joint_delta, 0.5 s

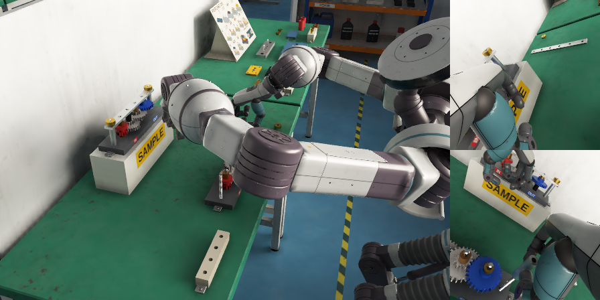R joints 122 39 -70 128 55 -98 76, 668 -34 132, 9 1 -100, 99 6 9, 5, tips 25 38 133, 27 71 135, 9 56 79. L joints -27 137 66 93 109 -44 0, 848 118 154, 5 -4 -100, -70 71 -7, 16, tips 24 -33 133, 26 -84 135, 9 -54 93. Torso joints 280. Base. Camera 265 1194 877, 30 -78 -55, -93 -36 0

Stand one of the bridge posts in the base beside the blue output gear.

R476507476510465519511495t501506498i501495498m500500500 Lt500500500i500500500m500501499 B500500500
